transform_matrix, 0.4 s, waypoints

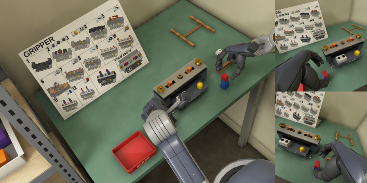R 478 -200 88, 1 43 -90, 100 -1 1, 44, tips 15 17 124, 24 76 126, 6 76 126, -10 41 66, -21 39 59. L 481 75 100, 1 -43 -90, -100 1 -2, 45, tips 15 -17 124, 24 -77 126, 6 -76 125, -10 -41 65, -21 -39 59. Base. Camera 37 369 940, 55 -26 -79, -60 -79 -16
right matrix: 0.002 1.000 0.011 0.478 0.905 -0.007 0.426 -0.200 0.426 0.009 -0.905 0.088; gripper: 0.044; thumb: 0.015 0.017 0.124; index: 0.024 0.076 0.126; middle: 0.006 0.076 0.126; ring: -0.010 0.041 0.066; little: -0.021 0.039 0.059
left matrix: -0.015 -1.000 0.010 0.481 -0.902 0.010 -0.431 0.075 0.431 -0.016 -0.902 0.100; gripper: 0.045; thumb: 0.015 -0.017 0.124; index: 0.024 -0.077 0.126; middle: 0.006 -0.076 0.125; ring: -0.010 -0.041 0.065; little: -0.021 -0.039 0.059
base: 0.000 0.000 0.000

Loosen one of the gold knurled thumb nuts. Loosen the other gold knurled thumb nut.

right matrix: 0.140 0.990 0.011 0.525 0.974 -0.139 0.181 -0.182 0.181 -0.014 -0.983 0.130; ring: -0.010 0.041 0.065
left matrix: -0.424 -0.903 -0.067 0.502 -0.838 0.419 -0.350 0.065 0.344 -0.093 -0.934 0.128; gripper: 0.044; ring: -0.010 -0.040 0.066; little: -0.021 -0.039 0.060
